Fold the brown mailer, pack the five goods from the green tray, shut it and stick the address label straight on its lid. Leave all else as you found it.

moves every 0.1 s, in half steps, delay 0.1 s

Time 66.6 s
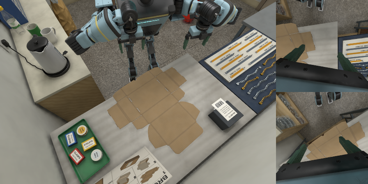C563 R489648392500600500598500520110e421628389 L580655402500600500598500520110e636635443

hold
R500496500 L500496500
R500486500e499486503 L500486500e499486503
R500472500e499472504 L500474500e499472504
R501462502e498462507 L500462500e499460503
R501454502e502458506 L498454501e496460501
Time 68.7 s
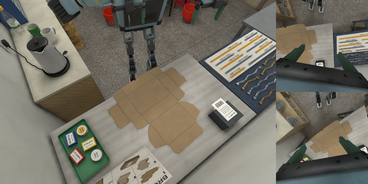C563 R489607392500600499598500520110e420588397 L580614403501600499598500520110e631595448

R501502497 L501504497
hold
R500492500
hold
hold
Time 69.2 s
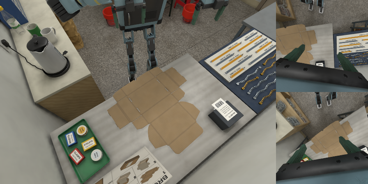C563 R489607392500600500598500520110e420587398 L580614402500600500598500520110e631593449

B500499501
B501494504
B502488509
B503482514
L495498498 B505476517
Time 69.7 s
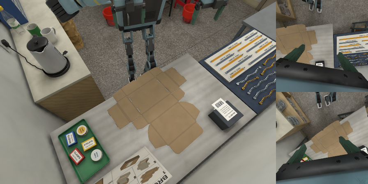C563 R489607391500600500598500522110e419587396 L580614403500600500598500522110e629593450

R497500499 B506471520
B506468523
B506467525
B506467525
B506468524
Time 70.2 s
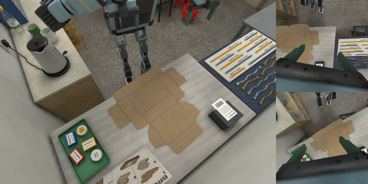C563 R481607383500600500595500530110e413587383 L571614403500600500595500530110e618593454

B506471521
B505475518
B504480515
B503485512
B501491507
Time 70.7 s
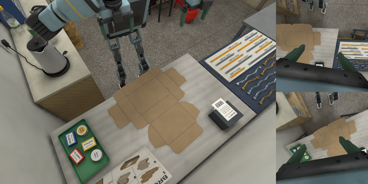C563 R477607376500600500593500537110e408587370 L564614402500600500593500537110e607593457

hold
hold
B501499501
B501497502
B501496502
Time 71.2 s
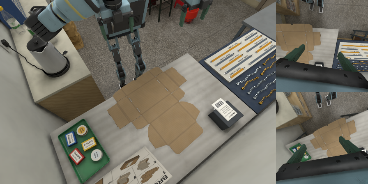C563 R477607375500600500592500538110e408587368 L564614402500600500592500538110e605593458

B501496503
B501495504
B501494505
B501493505
B501492505
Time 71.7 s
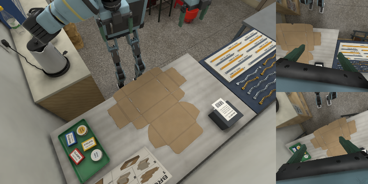C563 R476607373500600500592500539110e407587366 L563614402500600500592500540110e603593458

B501492505
B501492506
B502491507
B502491507
B502490507
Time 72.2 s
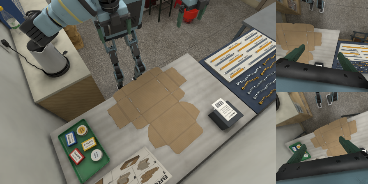C563 R474607371500600500591500541110e406587362 L561614402500600500591500541110e600593458

B502490507
B502490508
B501490508
B501490508
B502490507
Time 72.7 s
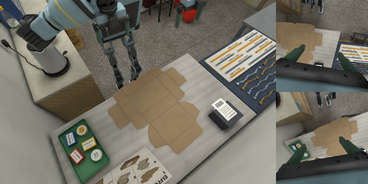C563 R473607368500600500590500544110e405587357 L558614401500600500590500544110e596593459

B502489507
B502489507
B502490508
B502491507
B501491507
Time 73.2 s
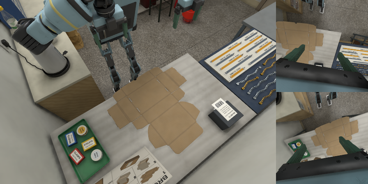C563 R471607365500600500588500547110e403587352 L555614400500600500588500547110e591593460

B501492506
B501492506
B502493505
B502493505
B501494504
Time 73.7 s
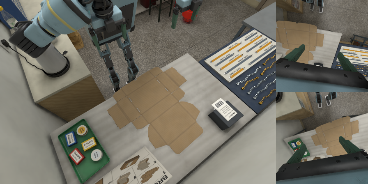C563 R470607363500600500587500549110e403587348 L553614400500600500587500549110e588593460

B500495504
B500496503
B501497503
B501497502
hold
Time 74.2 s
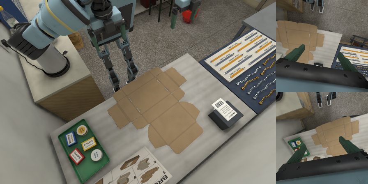C563 R469607362500600500587500550110e402587346 L552614400500600500587500550110e586593460

hold
hold
hold
hold
hold
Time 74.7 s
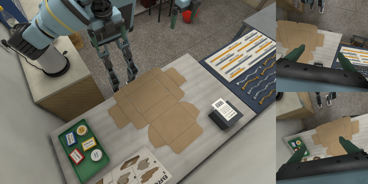C563 R469607361500600500587500550110e402587345 L552614400500600500587500550110e586593460

hold
hold
hold
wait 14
R502534506492480501492e492498501 L492526484498518501494e500498500
R503572509484458504481e485494501 L483556466494538502486e499496498
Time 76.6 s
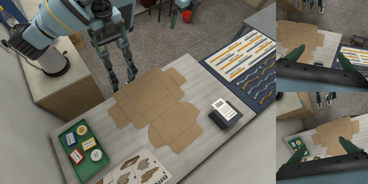C563 R469608361500600499586500552110e402587345 L552615399500600499588500548110e586593460

R505598509479446506500e482488502 L479572454492548501500e497500492
R505608507474440505489e488494502 L477574449490554502491e496514484
R502612510474436505500e497518497 L474580446490560502500e492532473
R503614514474434505490e506542493 L474586446490560502491e491544469
R505612515474434505500e512548493 L471584445490560502500
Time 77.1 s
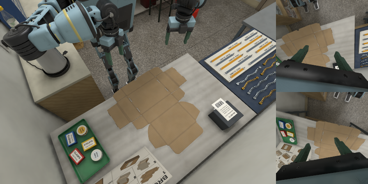C563 R470636364501597477545520587073e399587345 L546636386497600493600503500080e585596456

R507612519474436505489 L472586446491560503491
R509612518474436505500 L472586446491562503500
R511608517474436505489 L474584446490560502492
R513606517474436505500e522550501 L474582448490558502500
R514604514474436505492e520546503 L476580451490556502494
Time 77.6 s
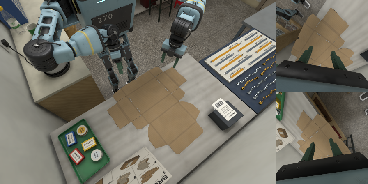C563 R472664369515590460492542590048e404602344 L539657372490599489586504450061e579609447

R511594513476442504500e514544503 L478574457490552502500
R506578511482454502500e510536505 L481562464492542501500
R504546505490474502500e505520502 L487536481496524501500
L496510495498508501500
L500500500
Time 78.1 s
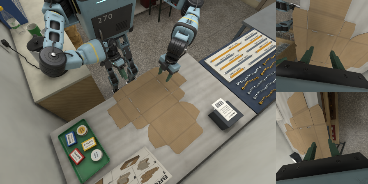C563 R475687372532583455452556568040e408612345 L533674362483598489558500419055e573618440

R498500501500500500500
hold
hold
hold
hold
R520522501493500494500 L493528481499500503500
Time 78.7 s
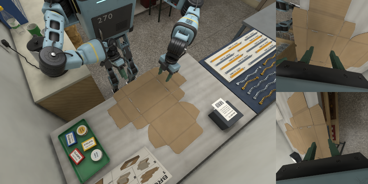C563 R475687372532583455451556567040e408612345 L533674362483598488558500418055e573618440

R536544506488500490500 L484558461
R534552507488500491500 L478578451499500503500
R529548502489500493500 L476582445495498504500
R521546499492500495500e528534513 L475584449495498504500e446538464
R519538495494500496500 L480578458e445532467
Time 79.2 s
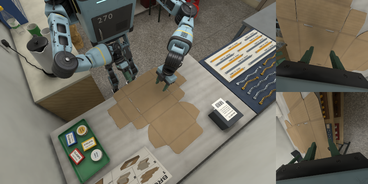C563 R481696372537577448455564563040e416623348 L530687353481597487558500418055e564627432

R519524487 L488562473498500501500e458528479
R517514481 L493544488498500501500e476520492
R510504486 L501522496
R503500497
hold
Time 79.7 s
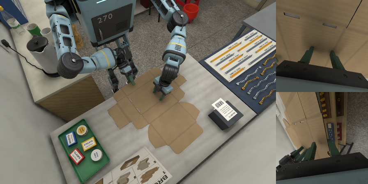C563 R486703370539574445457567560040e419626349 L526703346479597485558500419055e554632427

hold
hold
hold
R504474492 L500512500
R508450486 L500514500
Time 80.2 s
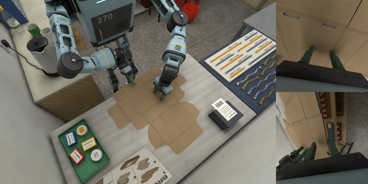C563 R486703370539575446456567560040e419626349 L526703346479597485558500419055e554632427

R517442477 L500516500
R525444470 L499516503
R531452461504500501500e497452491
R531464457508500504500
R533476450511500507500
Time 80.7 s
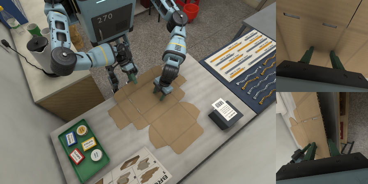C563 R490690364538576447456565562041e417615347 L526703345479597484559500419055e554633427

R536488446514500508500
R536500446514502508500
R535512449512502510500
R533526452512500510500
R529532457511500507500
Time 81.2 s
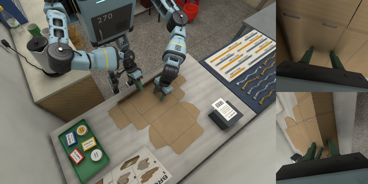C563 R498688352531585457451553569040e418609346 L526703345479597484559500419055e554633427

R516522475506500504500e517504505
R507508489
hold
R504504492
hold
